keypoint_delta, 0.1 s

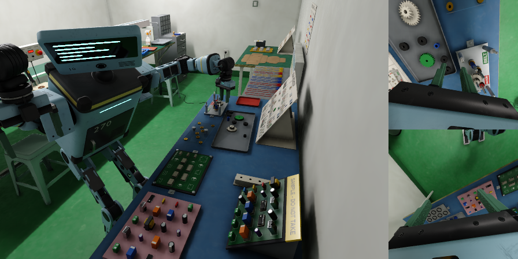R -420 337 525, 0 100 0, 59 0 81, 110. L 166 568 1309, 0 100 0, -66 -1 75, 34. Base. Camera 682, -1 51 86, 100 2 0

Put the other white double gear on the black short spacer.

R500500500 L506500461504500509495500491
